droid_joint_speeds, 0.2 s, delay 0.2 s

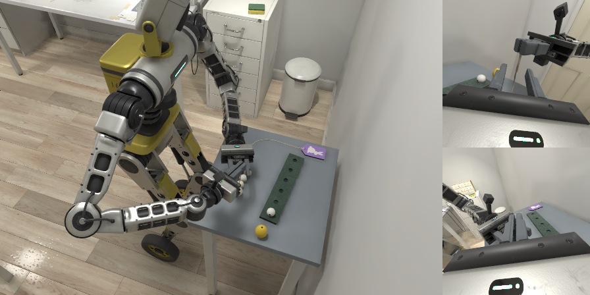R joints -1 65 -26 120 -31 33 -100, 367 -133 166, 33 94 -10, 94 -33 4, 3. L joints 18 21 -65 103 -139 -4 -13, 366 -132 116, 43 -90 9, -90 -43 4, 40. Torso joints 420. Base. Camera 534 -743 1021, -23 59 -77, 93 36 0

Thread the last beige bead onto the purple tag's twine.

[0.00, 0.00, 0.00, 0.00, 0.00, 0.00, 0.00, 1.00, 0.00, 0.00, 0.00, 0.00, 0.00, 0.00, 0.00, 0.64, 0.000, 0.000, 0.000, 0.00]
